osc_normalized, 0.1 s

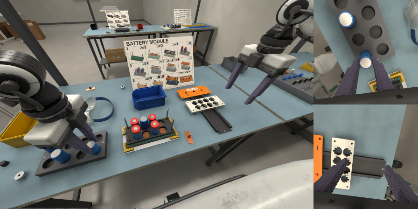R 379 -443 150, 0 0 -100, -100 0 0, 92. L 359 152 81, 0 0 -100, 96 -26 0, 31. Base. Camera 148 -23 426, 68 -20 -71, -28 -96 0

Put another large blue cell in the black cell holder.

[0.000, 0.000, 0.000, 0.000, 0.000, 0.000, -0.43, -0.004, 0.001, 0.013, 0.000, 0.000, 0.000, 0.67, 0.000, 0.000, 0.000]
